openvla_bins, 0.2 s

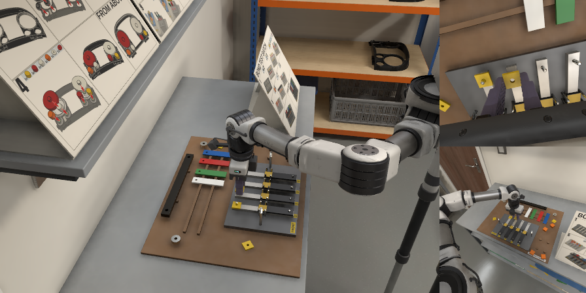R 61 119 1259, 2 80 60, 20 -60 78, 25. Base. Camera 915, -2 -80 -60

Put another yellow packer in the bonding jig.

128 130 130 128 128 128 35 128 128 128
